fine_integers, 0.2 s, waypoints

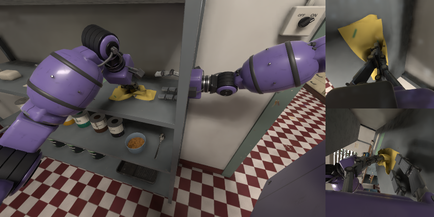R 630 -267 986, 73 67 -16, -2 -21 -98, 80. L 711 -156 961, 46 -33 -82, 66 -49 57, 0. Camera 214 -42 1231, 68 -38 -62, -48 -87 0
63017,-26743,98581,-16804,6000,-7049,8041,71059,-15621,96067,22998,11687,3680,0

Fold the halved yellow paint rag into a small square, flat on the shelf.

63027,-26737,98580,-16806,5998,-7048,8040,71135,-15719,95657,23126,11757,3577,1200
